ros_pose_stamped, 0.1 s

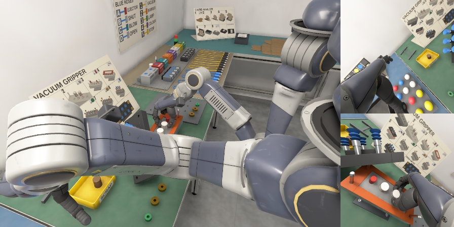R 474 -199 898, 0 0 -100, 100 6 0, 19, tips 15 30 124, 24 65 125, 7 64 125, -11 43 56, -22 42 50. L 471 276 1063, 0 0 -100, -99 14 0, 96, tips 15 37 106, 21 -130 107, 4 -131 108, -13 -131 105, -31 -125 83. Base. Camera 194 401 1411, 32 -75 -57, -92 -40 0
right_pose: {position: {x: 0.4744, y: -0.1986, z: 0.8985}, orientation: {x: 0.685, y: 0.729, z: -0.001, w: 0.002}}
right_gripper: {position: 0.0195}
right_thumb: {thumb_x: 0.0147, thumb_y: 0.0299, thumb_z: 0.1241}
right_index: {index_x: 0.0239, index_y: 0.0645, index_z: 0.1250}
right_middle: {middle_x: 0.0066, middle_y: 0.0642, middle_z: 0.1247}
right_ring: {ring_x: -0.0105, ring_y: 0.0433, ring_z: 0.0557}
right_little: {little_x: -0.0220, little_y: 0.0419, little_z: 0.0504}
left_pose: {position: {x: 0.4713, y: 0.2757, z: 1.0631}, orientation: {x: 0.654, y: -0.756, z: 0.002, w: 0.000}}
left_gripper: {position: 0.0960}
left_thumb: {thumb_x: 0.0153, thumb_y: 0.0365, thumb_z: 0.1063}
left_index: {index_x: 0.0210, index_y: -0.1299, index_z: 0.1070}
left_middle: {middle_x: 0.0038, middle_y: -0.1307, middle_z: 0.1081}
left_ring: {ring_x: -0.0127, ring_y: -0.1311, ring_z: 0.1046}
left_little: {little_x: -0.0310, little_y: -0.1251, little_z: 0.0833}
base: {forward: 0.0000, left: 0.0000, turn_left: 0.000}

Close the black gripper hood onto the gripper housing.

right_pose: {position: {x: 0.4742, y: -0.1982, z: 0.8979}, orientation: {x: 0.685, y: 0.729, z: -0.001, w: 0.001}}
right_gripper: {position: 0.0224}
right_thumb: {thumb_x: 0.0146, thumb_y: 0.0278, thumb_z: 0.1241}
right_index: {index_x: 0.0239, index_y: 0.0665, index_z: 0.1250}
right_middle: {middle_x: 0.0066, middle_y: 0.0662, middle_z: 0.1247}
right_ring: {ring_x: -0.0108, ring_y: 0.0436, ring_z: 0.0555}
right_little: {little_x: -0.0214, little_y: 0.0414, little_z: 0.0513}
left_pose: {position: {x: 0.4715, y: 0.2756, z: 1.0630}, orientation: {x: 0.654, y: -0.756, z: 0.002, w: 0.000}}
left_thumb: {thumb_x: 0.0146, thumb_y: 0.0360, thumb_z: 0.1069}
left_index: {index_x: 0.0211, index_y: -0.1293, index_z: 0.1070}
left_middle: {middle_x: 0.0040, middle_y: -0.1304, middle_z: 0.1087}
left_ring: {ring_x: -0.0126, ring_y: -0.1312, ring_z: 0.1045}
left_little: {little_x: -0.0309, little_y: -0.1246, little_z: 0.0838}
